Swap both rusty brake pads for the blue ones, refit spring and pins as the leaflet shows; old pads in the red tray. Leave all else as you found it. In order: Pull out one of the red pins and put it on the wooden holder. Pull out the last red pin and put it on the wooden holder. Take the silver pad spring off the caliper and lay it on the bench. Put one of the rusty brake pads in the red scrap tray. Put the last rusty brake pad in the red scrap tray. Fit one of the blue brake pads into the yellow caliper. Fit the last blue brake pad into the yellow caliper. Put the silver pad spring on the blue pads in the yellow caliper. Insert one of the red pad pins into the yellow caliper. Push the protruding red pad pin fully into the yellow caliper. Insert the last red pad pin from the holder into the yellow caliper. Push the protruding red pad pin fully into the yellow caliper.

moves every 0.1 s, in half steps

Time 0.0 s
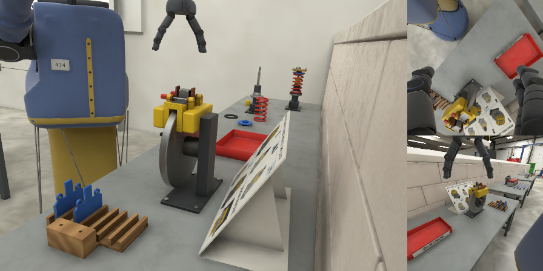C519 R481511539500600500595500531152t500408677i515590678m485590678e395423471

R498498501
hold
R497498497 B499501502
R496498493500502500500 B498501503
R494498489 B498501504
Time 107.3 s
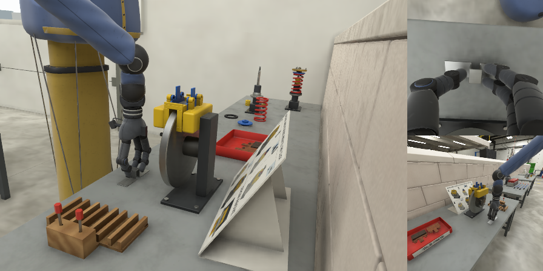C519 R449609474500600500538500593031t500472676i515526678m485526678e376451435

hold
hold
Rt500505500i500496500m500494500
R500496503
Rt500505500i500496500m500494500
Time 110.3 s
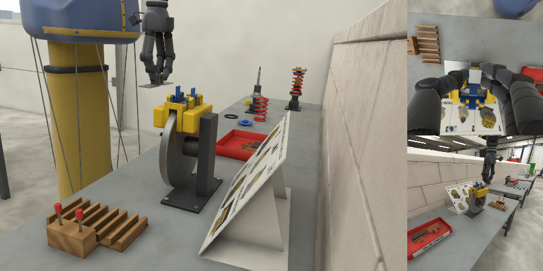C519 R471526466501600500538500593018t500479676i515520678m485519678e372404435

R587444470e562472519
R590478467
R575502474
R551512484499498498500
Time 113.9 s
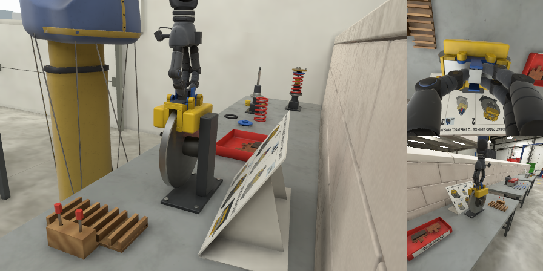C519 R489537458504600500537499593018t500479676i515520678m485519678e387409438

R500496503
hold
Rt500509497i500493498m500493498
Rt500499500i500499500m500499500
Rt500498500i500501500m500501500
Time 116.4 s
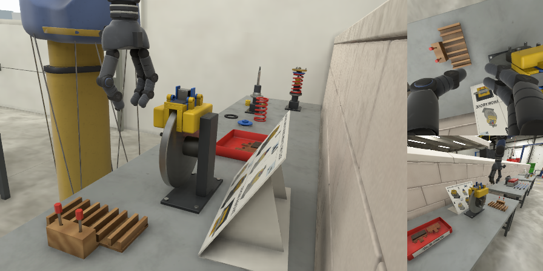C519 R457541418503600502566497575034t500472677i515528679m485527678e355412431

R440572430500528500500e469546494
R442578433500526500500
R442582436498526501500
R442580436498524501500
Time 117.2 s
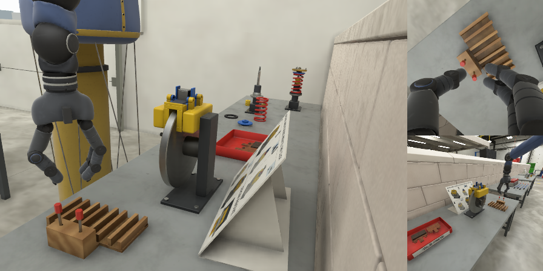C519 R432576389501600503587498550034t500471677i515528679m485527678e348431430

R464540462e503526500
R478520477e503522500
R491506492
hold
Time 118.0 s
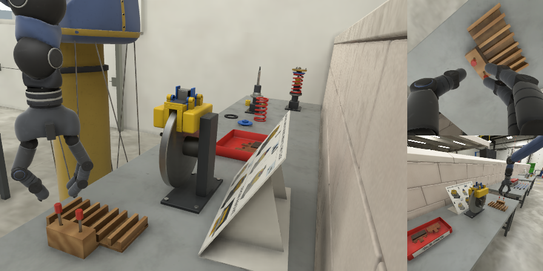C519 R429581385502600502588497548033t500472677i515527679m485527678e347434430

R493518504504518499500i500494500m500495500
R491530505503520497500m500495500
R493536504502518499500t500503499i500497499m500498500
R495536504t500501500m500498500
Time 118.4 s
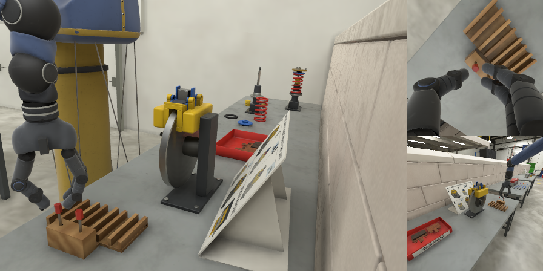C519 R427588385503600505593496536023t500477676i515522678m485523678e347439431

R500532503500504500500m500499500
R500518503
hold
hold
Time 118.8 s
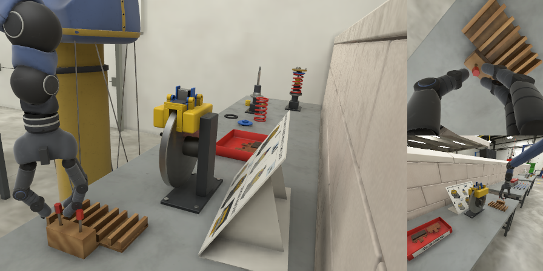C519 R427592385503600505594496535022t500477677i515521678m485522678e348442431

hold
hold
hold
Rt500505500i500496500m500495500
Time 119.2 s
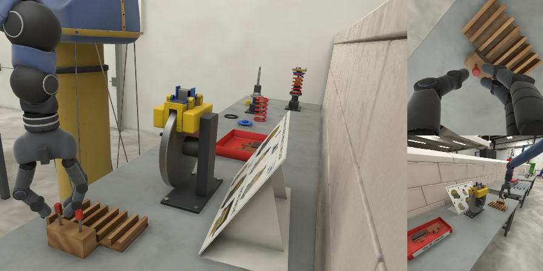C519 R427592385503600504594496535022t500477677i515521678m485521678e348442431

R501494502
Rt500505500i500496500m500495500
Rt500505500i500496500m500495500
Rt500505500i500496500m500495500
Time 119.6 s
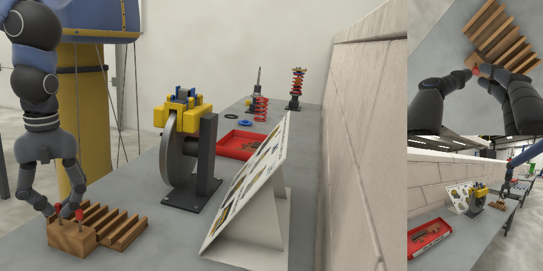C519 R427592385503600504594496535009t500484677i515516678m485515678e348442431

Rt500505500i500496500m500495500
Rt500502500i500501500m500495500
Rt500500499i500501500m500495500
Rt500501500i500499500m500498500
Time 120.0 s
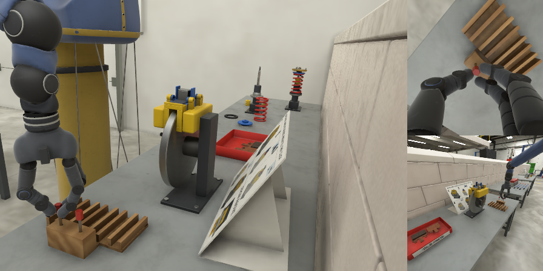C519 R427592385503600504594496535005t500486677i515516678m485509678e348442431

Rt500506498i500495499m500498499
Rt500511496i500491497m500495497
R498492504t500513494i500489496m500493496
R498482504t500511495
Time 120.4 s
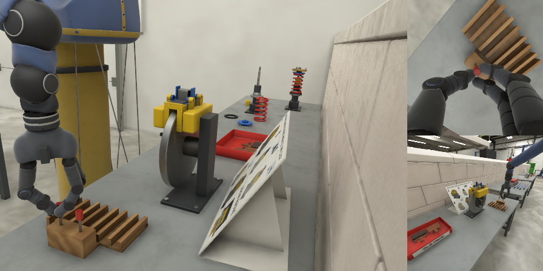C519 R427591385503600504594496535000t500490676i515516678m485504675e347441431

R500468503i500487495
R500452503e497478500
R500440503e494470499
R501436504
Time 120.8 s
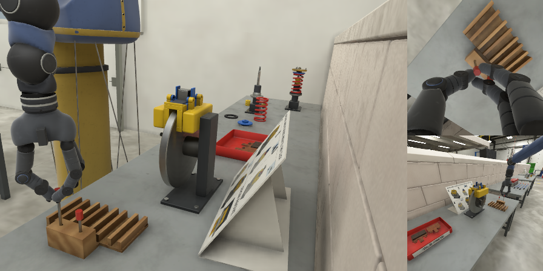C519 R427581385503600504594495535000t500490676i515516678m485504675e345437430

R500436510500500500500
R503438532
R505440556499498496500e462474501
R504446574493494482500e417474506
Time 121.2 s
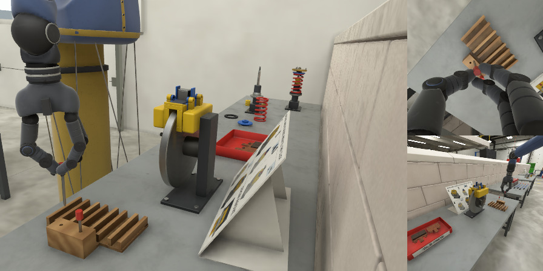C519 R428569393506600503593493536000t500490676i515516678m485504675e337430431

R502452584487490469500e375486515
R499458587482486460500e354500525
R502460584480484457500
R504462583477484454500
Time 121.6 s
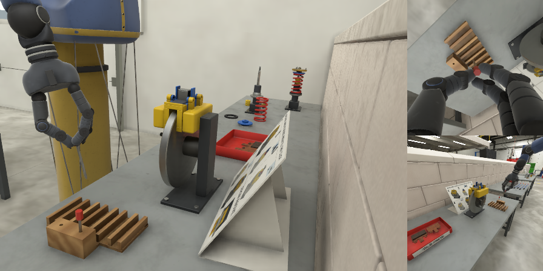C519 R430560410534594491584474547000t500490676i515516678m485504675e308429436

R504466583475484451500
R502466581472484450500
R501466580472484450500
R501468577472486453500
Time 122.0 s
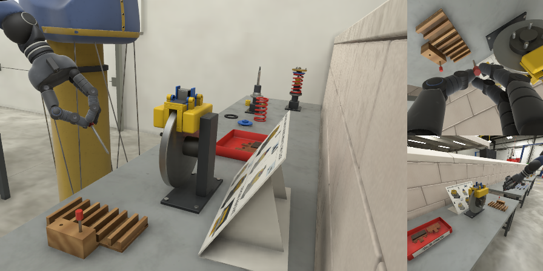C519 R431553427564574480567460563000t500490676i515516678m485504675e282434446

R501470570470488455500
R504472567470490457500
R504476564471492459500
R507476562472494460500
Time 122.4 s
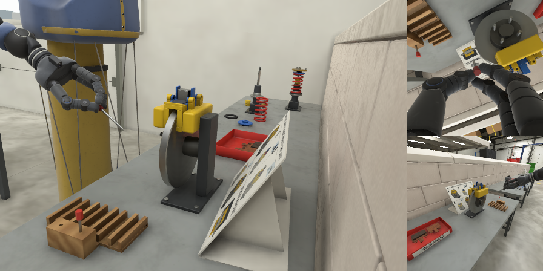C519 R433546442584545471549458576000t500490676i515516678m485504675e275439450

R508478563471494462500
R514478567469496463500t500509496i500486494e565548469
R516480570468496461500e589560460
R526482572468498461500e609582459
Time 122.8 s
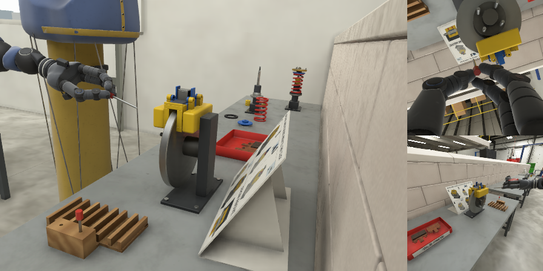C519 R436541454593520469537463585000t500490676i515516678m485504675e285446445

R534484576469500463500e625608469
R536488572476502471500e602602483
R532494557486502483500e558578498
R519498536e522548505
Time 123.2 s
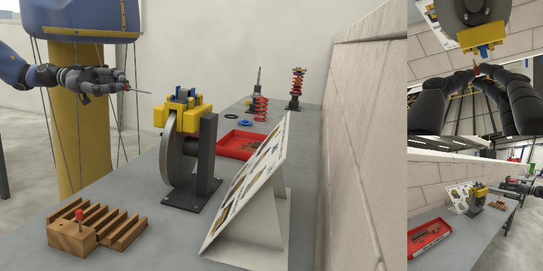C519 R443539466594501467532469589000t500490676i515515678m485504675e304463441

R507498518
hold
R501498502499500498500
hold
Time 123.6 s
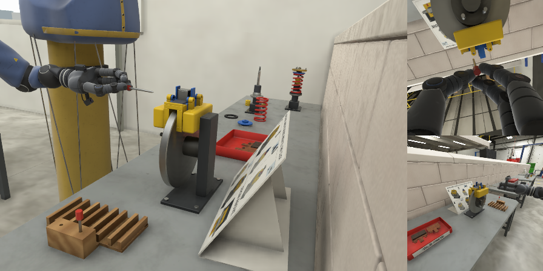C519 R444539467594500466532469590000t500490676i515515678m485504675e305466442

R512504498497498497500
R528514493498496494500e505520503
R538520489498494494500e502530509
R532516489499494496500e498526510
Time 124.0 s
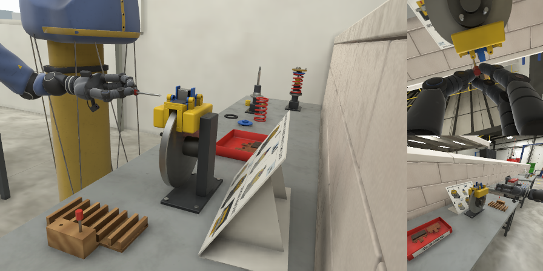C519 R450542465595496470528469591000t500490676i515515678m485504675e307471443

R525508492t500508497i500486494e499516506
R519500495499500498500
R517494496
R517492496
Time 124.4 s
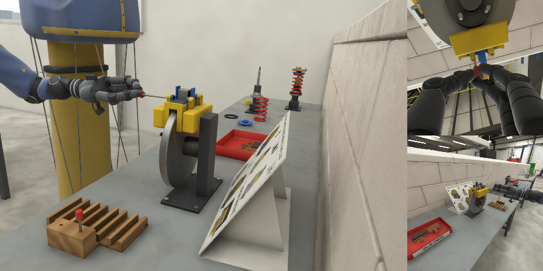C519 R454543463595495470527469591000t500489676i515515678m485504675e308474443

R513494497
R506496501
hold
hold
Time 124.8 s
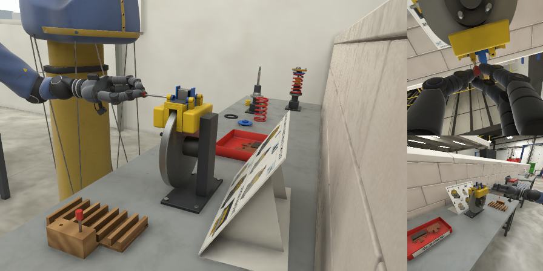C519 R455543462595495470527469591000t500489676i515515678m485504675e309474443

R510498500
R520498496
R523498494
R523498494
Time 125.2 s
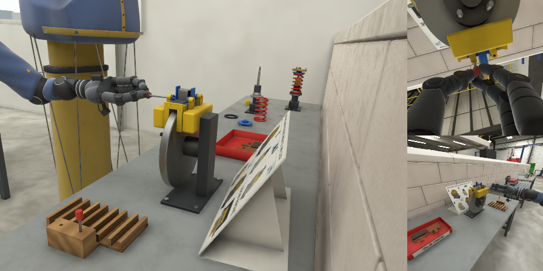C519 R459543461595495470527469591000t500489676i515515678m485504675e311474442

R523498494
R522496495501500502500
R512496498
hold
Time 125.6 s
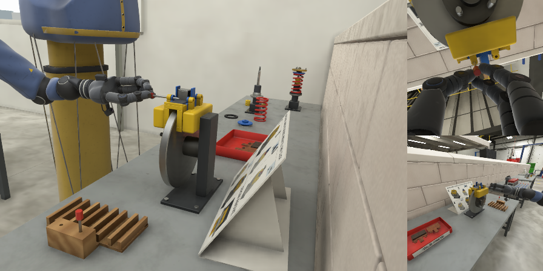C519 R462543460595495470527469591000t500490676i515515678m485504675e313474442

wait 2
R500498503
hold
R503498503
hold
Rt500505499i500491497m500499500
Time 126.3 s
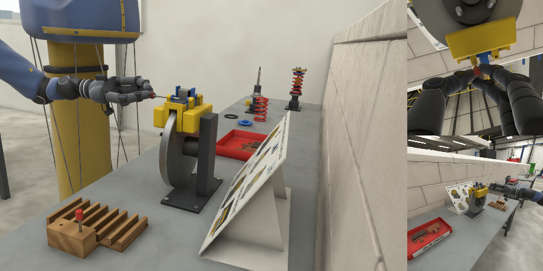C519 R462543460595496470527469591000t500490676i515515678m485504675e313474442

Rt500501500i500498500m500499500
Rt500499500i500501500m500501500
Rt500497500i500502500m500503500
Rt500496500i500503500m500504500
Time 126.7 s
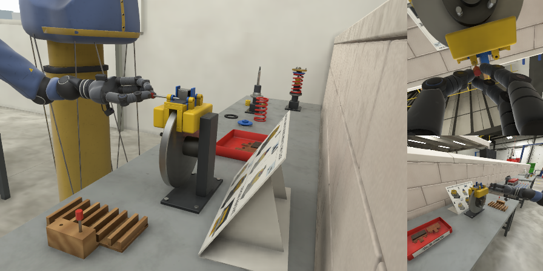C519 R462543460595496470527469591001t500488676i515517678m485505675e313474442

Rt500494500i500505500m500508501
Rt500493500i500504500m500509502
Rt500495500i500500499m500509502
Ri500497500m500506502
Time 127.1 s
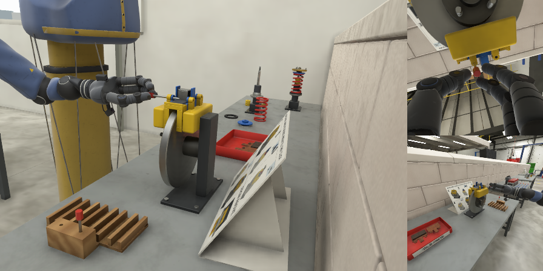C519 R463543460595496470527469591015t500480676i515521678m485514677e313474442

Rm500504501
R495498504
R486498509
R477498513m500501500
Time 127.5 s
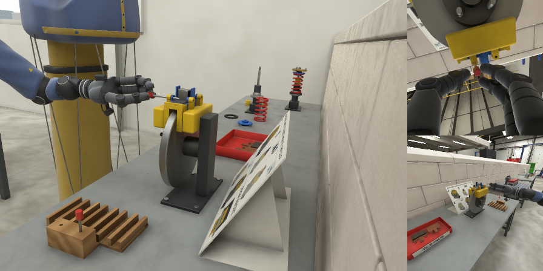C519 R461543460595496470527469591016t500480676i515518678m485518678e312474442

R472498516
R473498515
R484496508
hold
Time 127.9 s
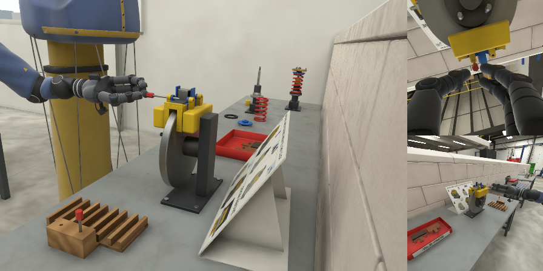C519 R456543462595496470527469591016t500480676i515518678m485518678e308474443

hold
R501498502497498500500t500502500i500497500m500498500
R501496502t500504500i500495500m500496500
Ri500495500
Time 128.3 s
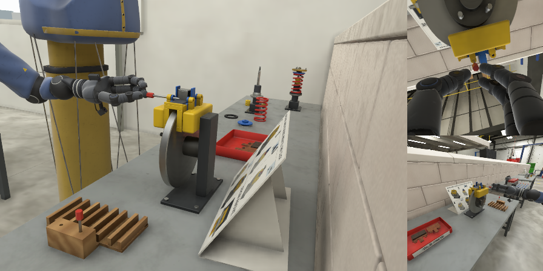C519 R456543462596495471526470592012t500482676i515516678m485517678e308474443

R501494502t500504500i500495500m500496500
R502494499t500504501i500495500m500496501
R503496497t500504501i500495500m500496501
R510496497t500505500i500495500m500495500
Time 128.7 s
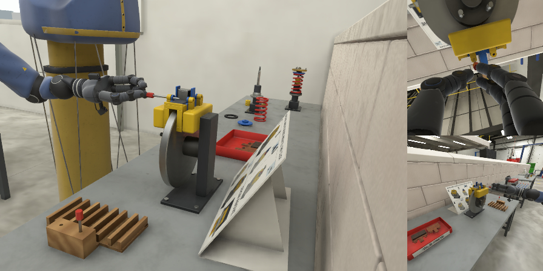C519 R457542461596495471526470592002t500487677i515510678m485512679e308473443

R517496496t500502499i500499499m500498499
R525496492t500508497i500495498m500494498
R532498489t500515493i500489496m500488495e525500492
R540496485t500523488i500483493m500482491
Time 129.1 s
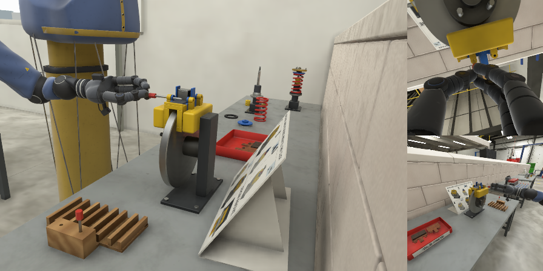C519 R460542460596495471526470592000t500493675i515505675m485506677e311473442

R546496483t500521487i500483493m500483491
R543496483t500520488
R535496486
R531496487
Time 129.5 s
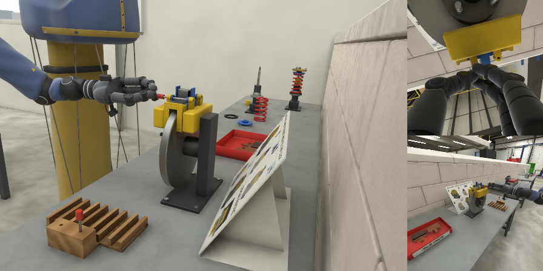C519 R467542458596496471526470592000t500495674i515503674m485504676e315474441

R528496490m500485493
R521496493
hold
hold
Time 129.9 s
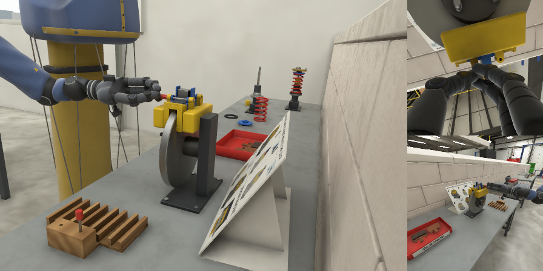C519 R469542457596496471526470592000t500495674i515503674m485504676e316475441

R487498503t500519489i500485494
R463502502501502502500t500510494i500493498m500493496
R441516479509500514500t500494500i500508501m500508500e444456502
R431528448517500527500t500483502i500517502m500517502e422420500
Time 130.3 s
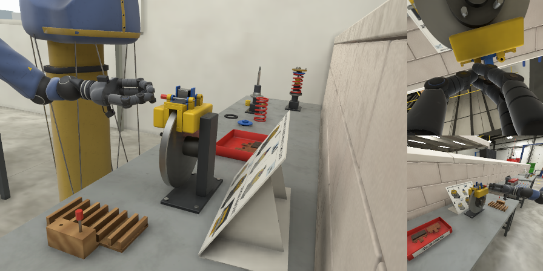C519 R463545455596500471528468591000t500494674i515504675m485505676e310471441

R441532432523500538500t500482503i500518503m500518503e416404502
R455532430527502542500m500512502e421406505
R468528430530502545500
R472526432528504547500
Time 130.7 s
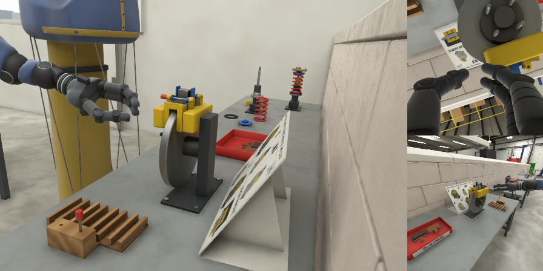C519 R452553440591532473539461583023t500476677i515521678m485522678e295453442

R475524435528504547500
R479524437528506547500
R482522437527506548500
R484522433526508551500
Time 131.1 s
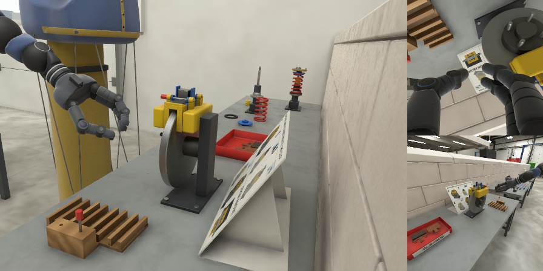C519 R447560426574563478555461574024t500476677i515522678m485522678e292443442

R487524431526510551500e571474470
R493526425526510554500
R496528420526512556500
R498528419524514558500e650500462
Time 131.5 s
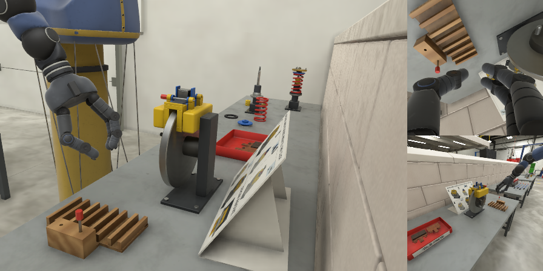C519 R443569407541591490575473561024t500476677i515522678m485522678e316439434

R499528418522514555500e659522470
R500532422519514552500e665536480
R500534425516512544500
R501532426512508537500
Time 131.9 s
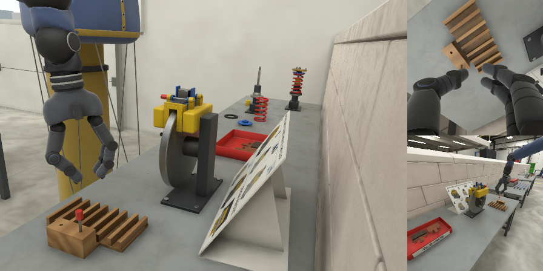C519 R441575391512599500585490552024t500476677i515522678m485522678e339444431

R499526439506504523500
R497520456500502510500
R496510477
hold
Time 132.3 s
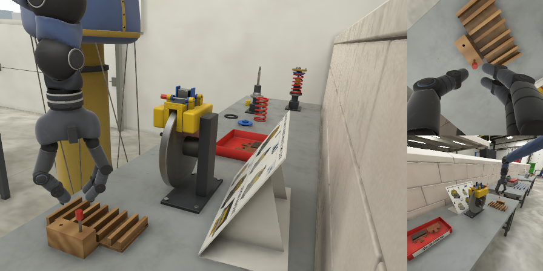C519 R441580381502600503587497549024t500476677i515522678m485522678e355446432

R503498503
hold
hold
hold
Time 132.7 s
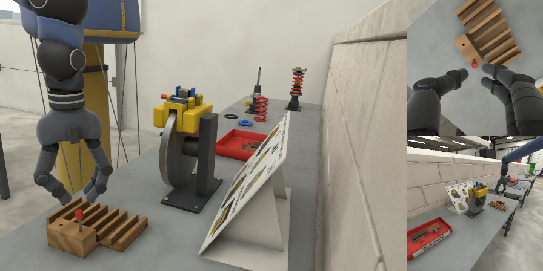C519 R441580381502600502587497550024t500476677i515522678m485522678e355447432

R498506501501510502500t500501500i500499500m500499500
R500518500503522503500
R500530500504526505500
R499536498504524505500
